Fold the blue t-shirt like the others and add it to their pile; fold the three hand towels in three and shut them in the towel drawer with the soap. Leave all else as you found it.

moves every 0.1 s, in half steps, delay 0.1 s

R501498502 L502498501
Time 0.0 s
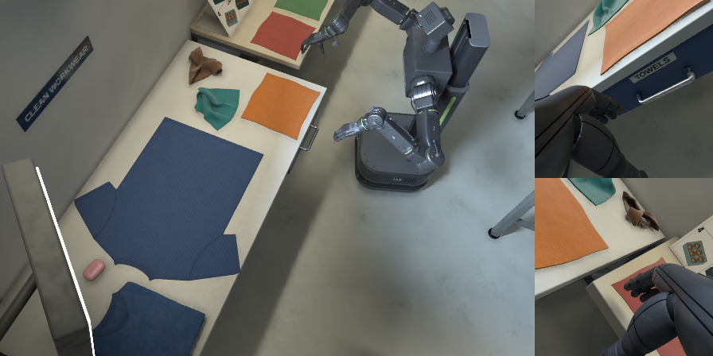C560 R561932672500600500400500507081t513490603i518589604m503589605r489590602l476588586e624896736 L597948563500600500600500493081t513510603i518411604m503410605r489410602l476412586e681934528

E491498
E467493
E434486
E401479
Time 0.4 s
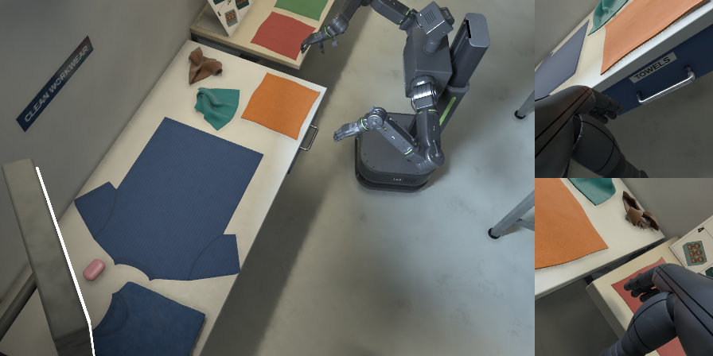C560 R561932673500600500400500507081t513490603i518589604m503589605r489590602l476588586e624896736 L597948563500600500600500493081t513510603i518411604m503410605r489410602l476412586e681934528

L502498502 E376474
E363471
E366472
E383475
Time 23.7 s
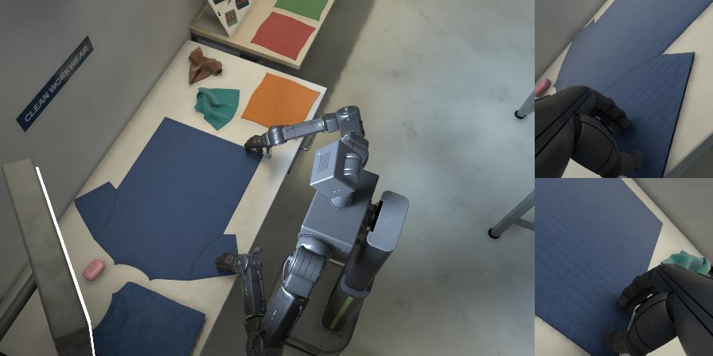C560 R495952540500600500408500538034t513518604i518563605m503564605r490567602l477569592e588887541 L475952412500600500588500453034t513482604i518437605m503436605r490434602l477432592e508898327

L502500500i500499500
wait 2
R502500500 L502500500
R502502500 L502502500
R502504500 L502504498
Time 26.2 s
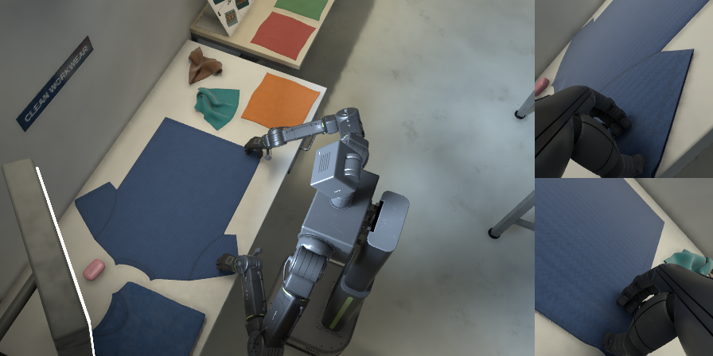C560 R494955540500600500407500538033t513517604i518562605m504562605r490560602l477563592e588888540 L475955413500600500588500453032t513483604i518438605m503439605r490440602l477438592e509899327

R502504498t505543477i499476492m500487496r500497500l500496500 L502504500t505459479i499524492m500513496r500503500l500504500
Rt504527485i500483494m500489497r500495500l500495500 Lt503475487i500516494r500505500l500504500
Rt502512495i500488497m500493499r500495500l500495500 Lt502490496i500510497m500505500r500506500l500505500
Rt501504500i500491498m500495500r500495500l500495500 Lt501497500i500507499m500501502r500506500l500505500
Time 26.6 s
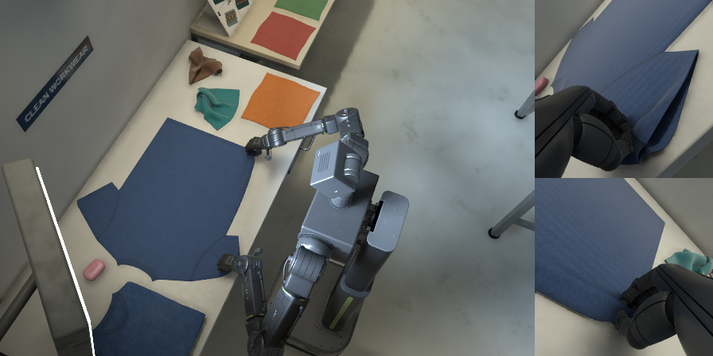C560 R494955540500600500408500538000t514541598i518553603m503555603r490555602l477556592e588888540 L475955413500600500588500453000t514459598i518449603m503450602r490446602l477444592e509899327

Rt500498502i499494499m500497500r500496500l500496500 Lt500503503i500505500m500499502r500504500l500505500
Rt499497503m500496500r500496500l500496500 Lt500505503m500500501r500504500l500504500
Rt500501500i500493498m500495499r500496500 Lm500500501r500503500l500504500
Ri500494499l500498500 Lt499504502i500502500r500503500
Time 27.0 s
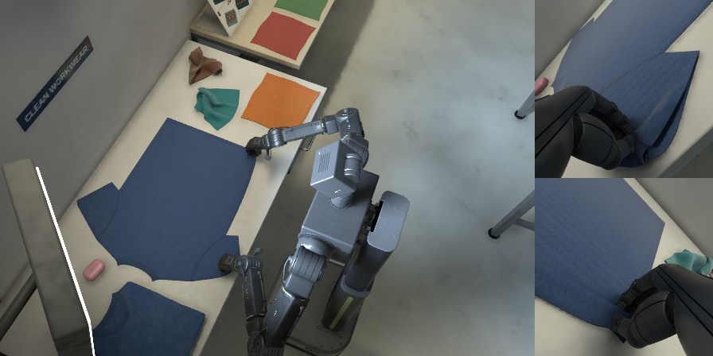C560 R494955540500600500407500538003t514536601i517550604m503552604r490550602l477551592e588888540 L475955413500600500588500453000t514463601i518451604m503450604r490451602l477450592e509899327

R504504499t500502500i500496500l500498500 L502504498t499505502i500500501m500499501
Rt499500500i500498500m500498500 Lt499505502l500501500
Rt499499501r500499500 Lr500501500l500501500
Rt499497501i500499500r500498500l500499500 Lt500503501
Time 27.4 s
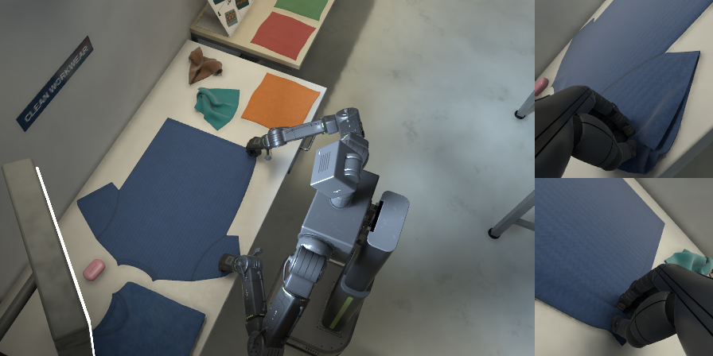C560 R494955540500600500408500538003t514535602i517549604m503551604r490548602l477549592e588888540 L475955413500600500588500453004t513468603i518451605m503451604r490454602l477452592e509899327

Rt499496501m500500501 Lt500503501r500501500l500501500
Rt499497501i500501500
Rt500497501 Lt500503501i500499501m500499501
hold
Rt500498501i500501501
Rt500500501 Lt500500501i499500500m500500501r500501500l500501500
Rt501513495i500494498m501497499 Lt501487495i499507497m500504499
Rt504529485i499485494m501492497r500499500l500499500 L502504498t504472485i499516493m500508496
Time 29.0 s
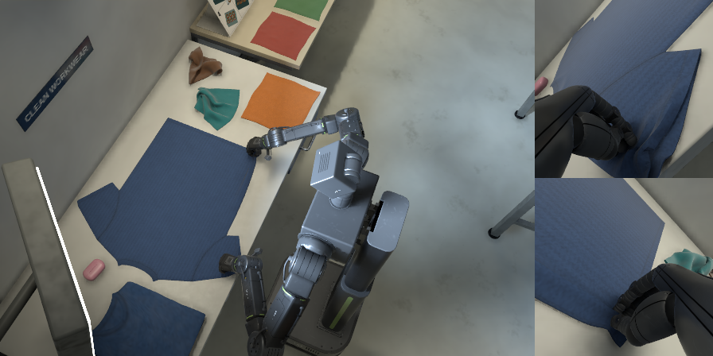C560 R494955540500600500408500538000t514536602i518548604m505548604r490544602l476545592e588888540 L475955412500600500588500453000t511444592i517464600m503462601r490459602l476457592e509899328

R502500500l501499500 Lm501505498r500501500
Rt506537472r500499500
R502500500i498476487 Ll501501500
Lt507486488r500501500
Li499514492l500501500
Lt507486489
hold
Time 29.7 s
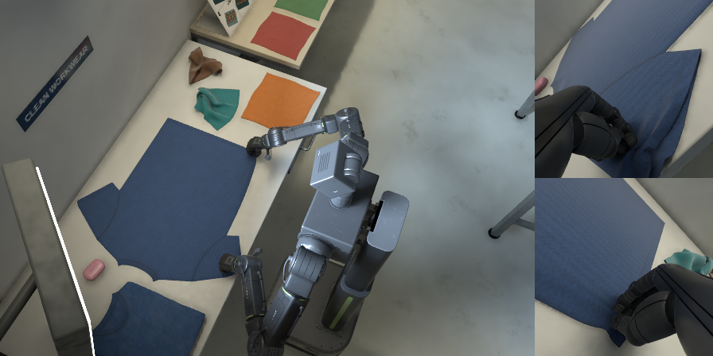C560 R494955540500600500408500538000t514535602i518548605m506548604r490542602l477544592e588888540 L475955413500600500588500453000t511444593i517464601m503462601r490461602l477459592e509899328

Li499514491
Lt507485488m501505498
hold
L502498500t506490492i499510494m501502499r499497501l499498500
L500496500t501512506i500494502m499489503r499488502l497488502
L500490500t500537512i501473505m500471505r499475501l498477502
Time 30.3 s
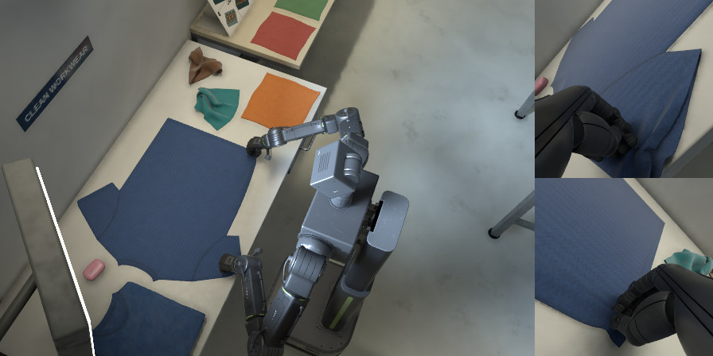C560 R494955540500600500408500538000t514535602i518548605m506548604r490542602l477544592e588888540 L475955413500600500588500453000t513443593i517464601m504464601r490461602l476459592e509899327

L498484500t499544512i501471504m499467505r500475500l500474500
L498478498m499471504r501482498
L498474498t501532505i499481501m500487501r501489498
L498474500m500495500l502495499
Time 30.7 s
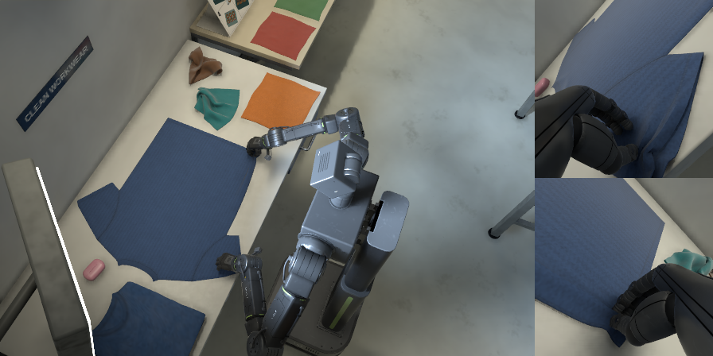C560 R494955540500600500408500538000t514535602i518548605m506548604r490542602l477544592e588888540 L474953413500600500588500453029t512478604i519438606m503434605r489435603l475432593e509899327

L498480500t501507500r500497500l502497499
L498486500
hold
hold
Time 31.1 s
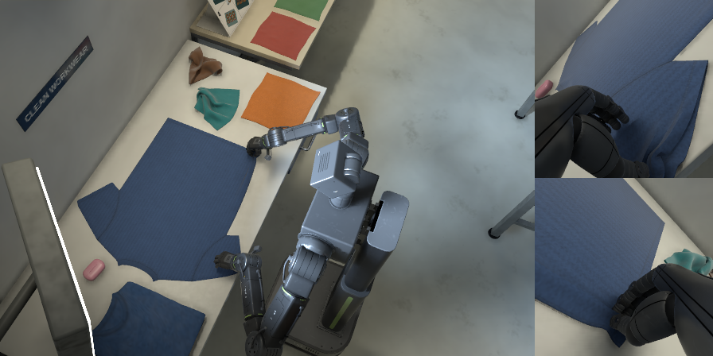C560 R494955540500600500408500538000t514535602i518548605m506548604r490542602l477544592e588888540 L474950413500600500588500453049t512491605i517430606m503429605r489429602l477428592e508898327

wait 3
L502502498
L504504497
L504510497
L504514497
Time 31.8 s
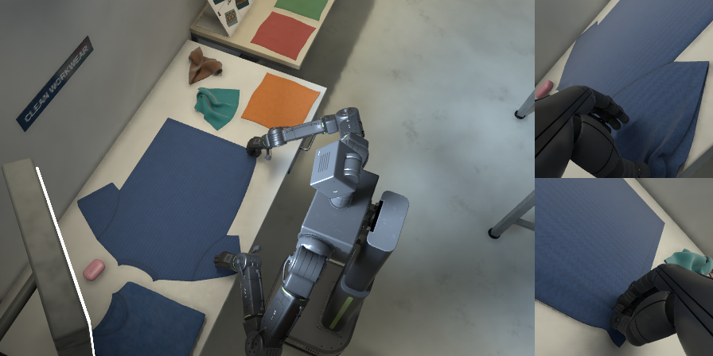C560 R494955540500600500408500538000t514535602i518548605m506548604r490542602l477544592e588888540 L474950413500600500588500453050t513492605i517430606m503429605r489429602l477427592e508898327

L503516495
L503516495
L501512496
L500510498
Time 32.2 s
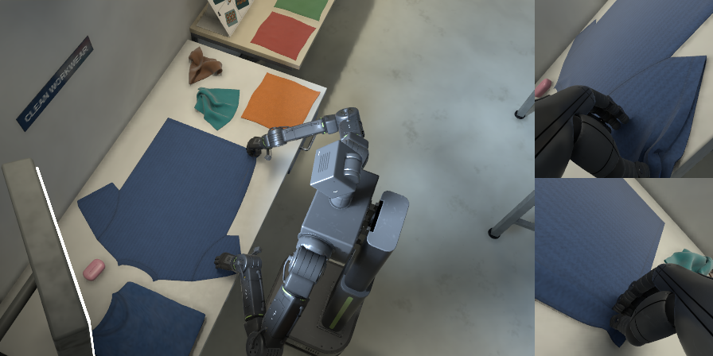C560 R494955540500600500408500538000t514535602i518548605m506548604r490542602l477544592e588888540 L474952412500600500588500453050t513492605i517430606m503429605r489429602l477427592e508898327

hold
hold
hold
hold
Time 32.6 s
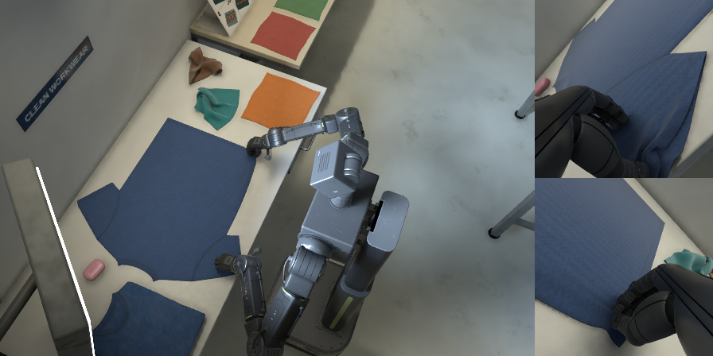C560 R494955540500600500408500538000t514535602i518548605m506548604r490542602l477544592e588888540 L474954412500600500588500453050t513492605i517430606m503429605r489429602l477427592e509899327

L502500500
L502502500
L502504500
L502506500
L502506498
L502506498
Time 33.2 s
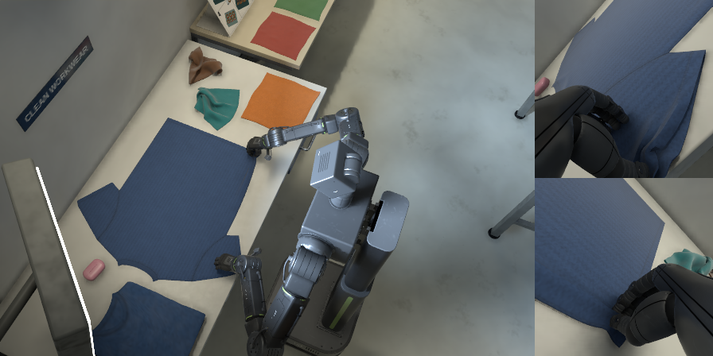C560 R494955540500600500408500538000t514535602i518548605m506548604r490542602l477544592e588888540 L474954412500600500588500453050t513492605i517430606m503429605r489429602l477427592e509899327

L502506500
L502506500
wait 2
Lt500497500i500502500m500503500r500503500l500503500
Lt500495500i500504500m500505500r500505500l500505500
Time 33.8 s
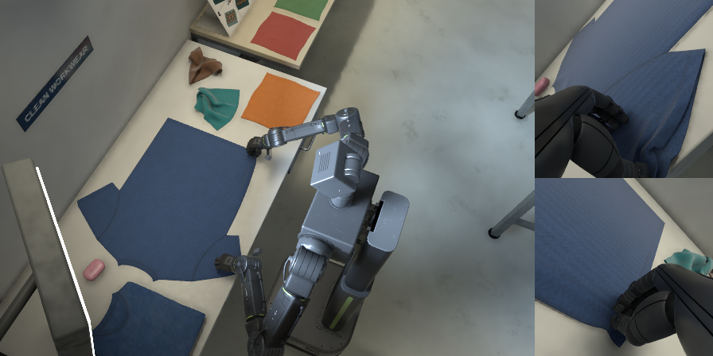C560 R495955540500600500408500538000t514535602i518548605m506548604r490542602l477544592e588888540 L474955412500600500588500453050t512492605i517430606m503429605r489429602l477428592e509899327

Lr500505500
L502504498t500495500i500504500m500505500r500505500l500504500
Lt500495500i500505500m500505500r500505500l500504500
Li500505500
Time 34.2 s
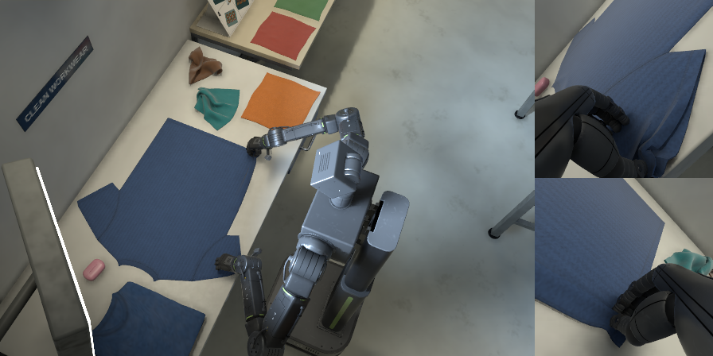C560 R494955540500600500408500538000t514535602i518548605m506548604r490542602l477544592e588888540 L474955412500600500588500453042t512488605i517433606m503434605r489435602l477434592e509899327

Lt500496500i500505500m500504500
Lt501493499i500504499m500502500r500503500l500503500
Lt501485497i500508498m500504499r500504500l500504500
Lt502478495i500511498m501506499r500504500l500504500
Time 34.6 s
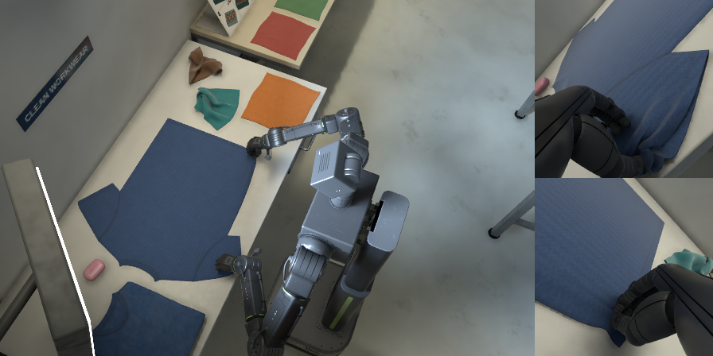C560 R494955540500600500408500538000t514535602i518548605m506548604r490542602l477544592e588888540 L474955412500600500588500453033t513483604i517438605m503437605r489439602l477437592e509899327

Li500510498m501506499r500503500l500504500
Lt501493499i500506500m500504500r500504500l500504500
Lt500497500i500505500m500504500r500505500l500505500
Lt500495499i500506499m500505500r500505500l500505500
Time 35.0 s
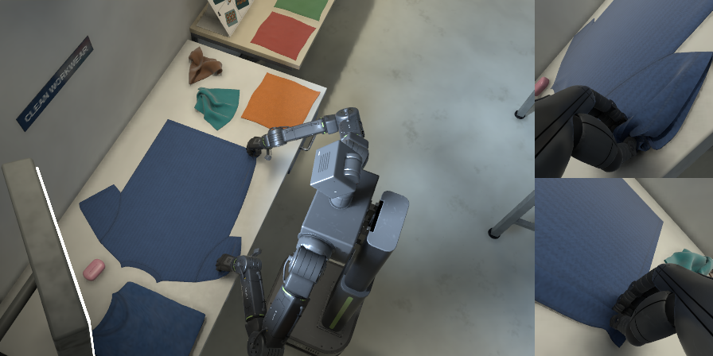C560 R494955540500600500408500538000t514535602i518548605m506548604r490542602l477544592e588888540 L474955412500600500588500453007t514465601i517447604m504443604r489444602l477442592e509899327

L502504500t500493497i500507498m500506499r500504500l500504500
Lt500493497i500507498m500506499r500504500l500504500
Ll500503500
Lt500495499r500502500
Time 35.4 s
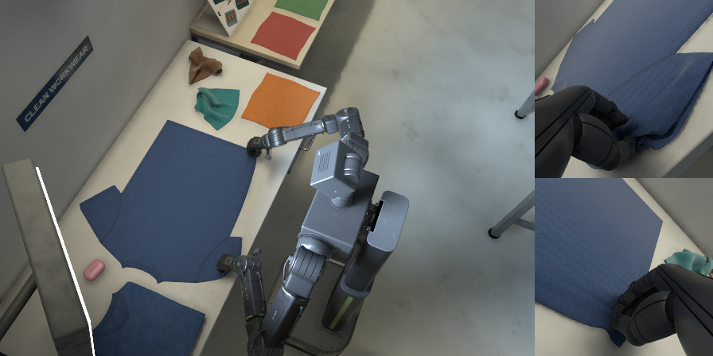C560 R494955540500600500408500538000t514535602i518548605m506548604r490542602l477544592e588888540 L474955412500600500588500453001t514463600i518450604m504449603r489449602l477448592e509899327

L502504498t500497499i500505499m500502500r500502500l500502500
Lt500500501i500503500m500501501r500502500l500502500
Lt499503501i500502500r500502500
Lt499504502m500500501l500502500
Lt499504501i500501500r500502500
Lt499504502i500500501
Li500499501
Lt500503501
Lm500500501r500501500l500501500
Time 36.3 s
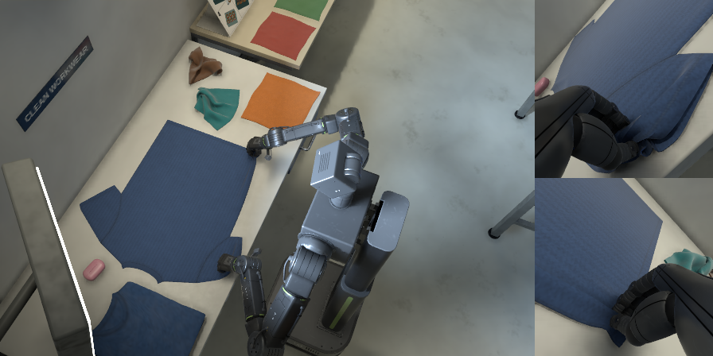C560 R495955540500600500408500538000t514535602i518548605m506548604r490542602l477544592e588888540 L474955412500600500588500453006t513469603i518451605m504450605r489454602l477452592e509899327

hold
Ll500501500
Lt500499500i500501500m500501500
L504504497t501493498i500504499m500502499
Lt501486495i499507498m500504499
Lt502484493i499509497m500505498
Lr500501500l500501500
L502504498t502486494
